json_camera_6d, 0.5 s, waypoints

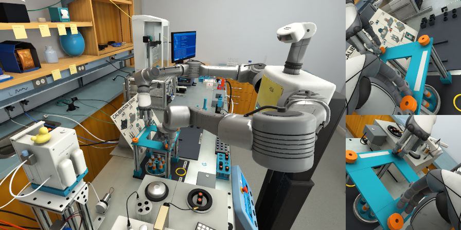R -135 31 986, -4 89 45, 15 45 -88, 40, tips 14 23 134, 26 78 135, 7 79 135, -11 43 71. L -23 136 819, -3 89 46, 40 44 -81, 17, tips 16 -34 134, 27 -69 136, 7 -65 135, -11 -47 60. Base. Camera 731, 3 -89 -46
{"right": {"position": [-0.135, 0.031, 0.986], "rotation": [0.988, -0.032, 0.150, 0.148, 0.454, -0.879], "gripper": 0.040, "thumb": [0.014, 0.023, 0.134], "index": [0.026, 0.078, 0.135], "middle": [0.007, 0.079, 0.135], "ring": [-0.011, 0.043, 0.071]}, "left": {"position": [-0.023, 0.136, 0.819], "rotation": [0.917, -0.161, 0.365, 0.398, 0.436, -0.807], "gripper": 0.017, "thumb": [0.016, -0.034, 0.134], "index": [0.027, -0.069, 0.136], "middle": [0.007, -0.065, 0.135], "ring": [-0.011, -0.047, 0.060]}, "base": [0.000, 0.000, 0.000]}

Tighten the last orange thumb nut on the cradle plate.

{"right": {"position": [-0.135, 0.031, 0.984], "rotation": [0.804, -0.252, 0.539, 0.595, 0.379, -0.709], "gripper": 0.039, "thumb": [0.014, 0.022, 0.134], "index": [0.026, 0.077, 0.135], "middle": [0.007, 0.079, 0.135], "ring": [-0.011, 0.044, 0.071]}, "left": {"position": [-0.022, 0.137, 0.818], "rotation": [0.919, -0.159, 0.360, 0.392, 0.437, -0.810], "gripper": 0.002, "thumb": [0.016, -0.058, 0.125], "index": [0.023, -0.050, 0.129], "middle": [0.007, -0.058, 0.132], "ring": [-0.011, -0.046, 0.061]}, "base": [0.000, 0.000, -0.001]}
